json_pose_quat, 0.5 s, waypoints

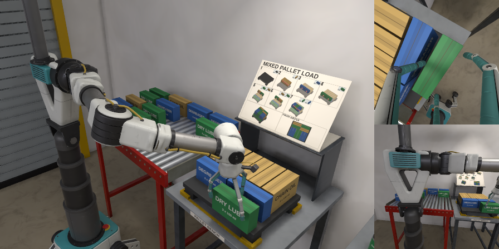R 234 -767 924, 20 -3 -98, -97 14 -20, 131, tips 0 -41 204, 76 43 199, -75 43 200. Base. Camera -515 -1198 1674, 67 59 -46, 66 -75 0
{"arm": {"position": [0.234, -0.767, 0.924], "rotation": [0.065, -0.652, 0.752, -0.078], "gripper": 0.131, "thumb": [0.000, -0.041, 0.204], "index": [0.076, 0.043, 0.199], "middle": [-0.075, 0.043, 0.200]}, "base": [0.000, 0.000, 0.000]}

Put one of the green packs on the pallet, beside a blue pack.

{"arm": {"position": [0.240, -0.768, 0.927], "rotation": [0.185, -0.628, 0.724, -0.216], "thumb": [0.000, -0.040, 0.204]}}
